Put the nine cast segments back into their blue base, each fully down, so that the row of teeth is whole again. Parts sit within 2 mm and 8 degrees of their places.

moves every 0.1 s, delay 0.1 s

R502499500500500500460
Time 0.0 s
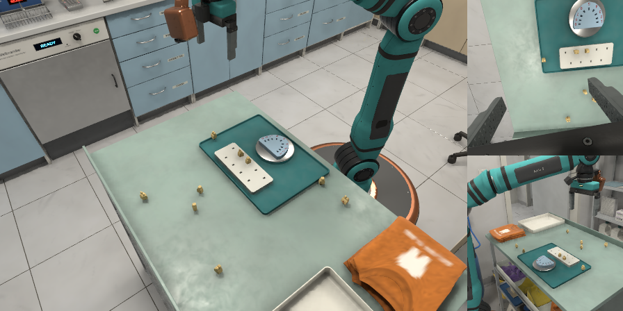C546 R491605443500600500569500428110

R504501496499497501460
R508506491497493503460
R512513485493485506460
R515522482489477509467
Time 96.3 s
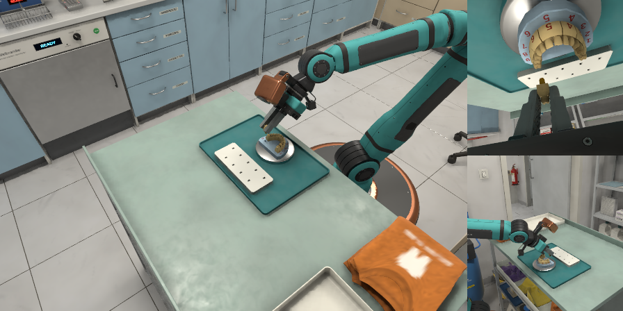C546 R525664431440571463552499415013

R501503502500498500500
hold
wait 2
R500502500
R500506500
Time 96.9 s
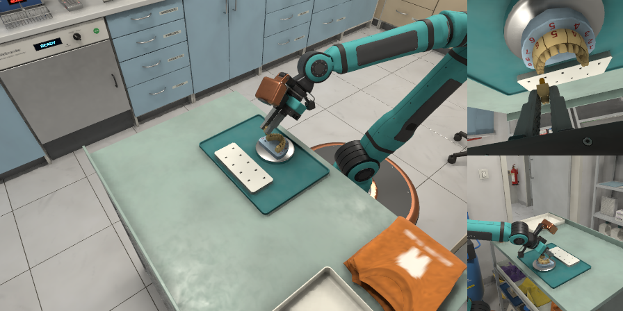C546 R525665431441571462553499415013

R500510500
R500513501
R500513501
R500513501
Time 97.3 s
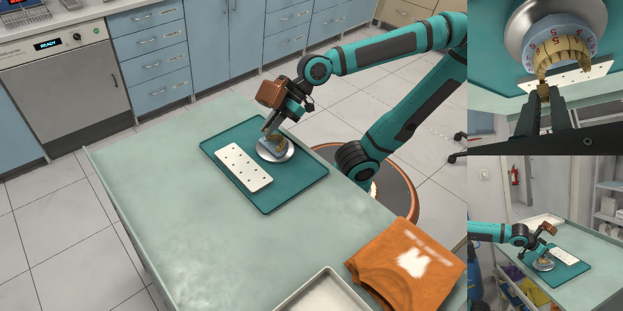C546 R525669431441571462553499415013

R500511501
R500510501
R501509500
R501508500
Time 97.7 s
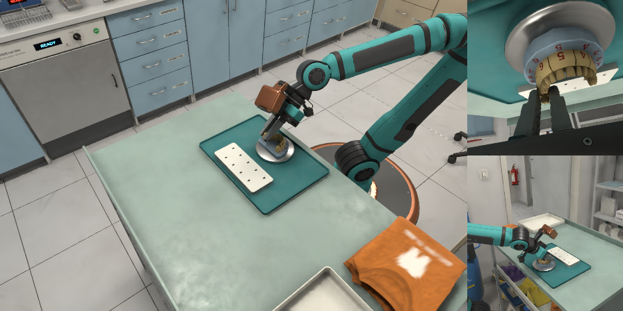C546 R525672431440570461553499415013

R501506501
hold
hold
R501501501501500499514
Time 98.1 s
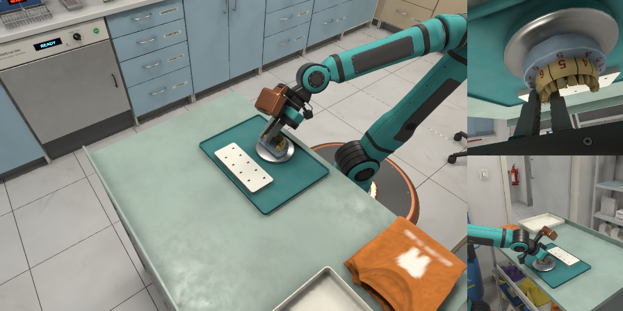C546 R525674431440570461553499415013

R501501501501500499504
hold
hold
R500498501
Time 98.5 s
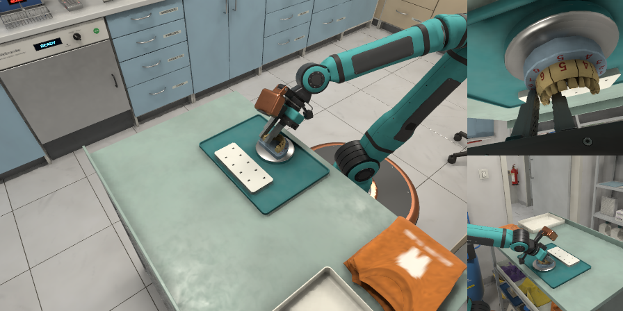C546 R525674431441571462553499415017

R500492501
R500484501
R502473501
R507465501500501500540
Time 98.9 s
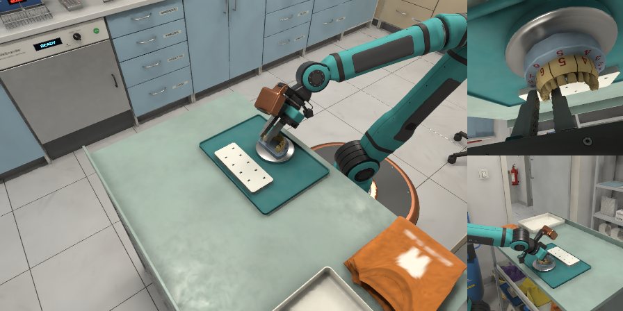C546 R525671431441571462553499415017

R522460504500504499540
R538460506501508498540
R551469508502511498540
R555481509502512498540
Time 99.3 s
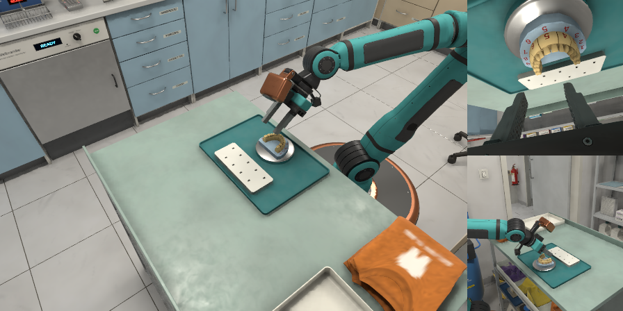C546 R533659432440572466549499413068

R547493508502510498532
R536498507501507498500
R520500504
R509500502500502499500
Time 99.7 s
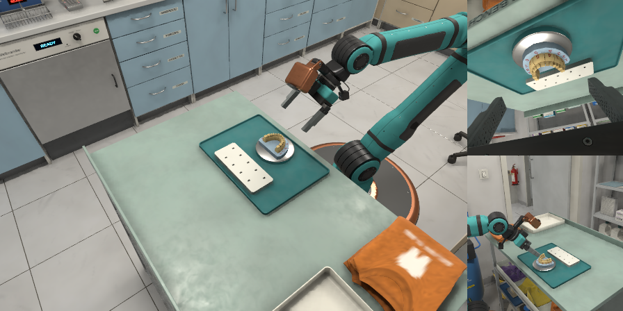C546 R548656435438574474539500408110

hold
hold
hold
hold
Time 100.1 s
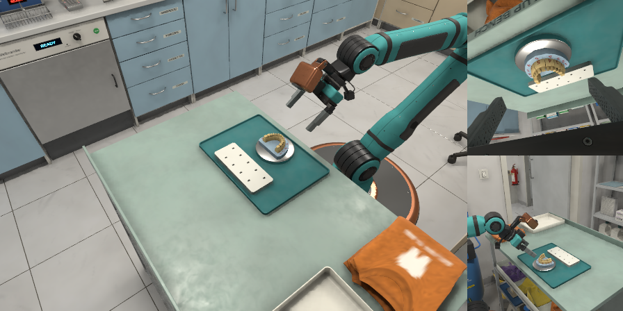C546 R550656435438574475537500407110

hold
R499500499
hold
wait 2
R499500500
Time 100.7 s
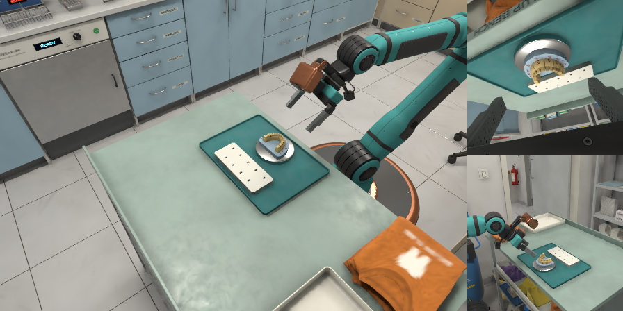C546 R550656435438574475537500407110

hold
hold
hold
hold
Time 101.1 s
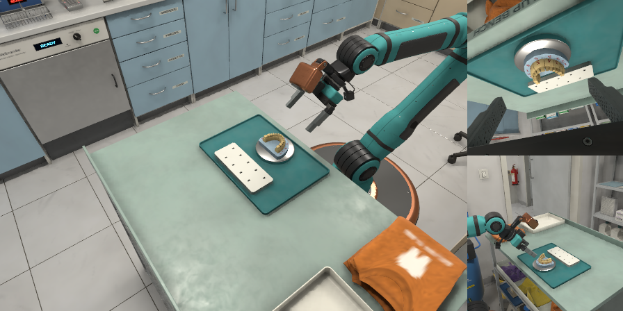C546 R550656435438574475537500407110

hold
hold
hold
hold
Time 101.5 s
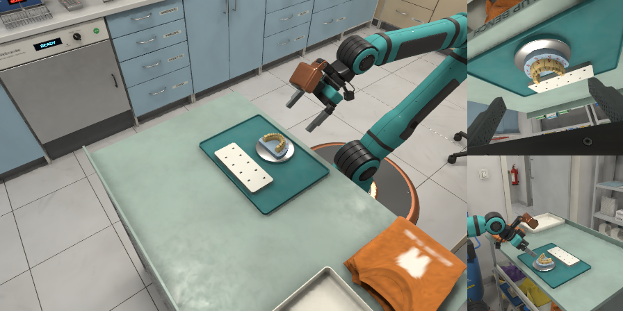C546 R550656435438574475537500407110

done
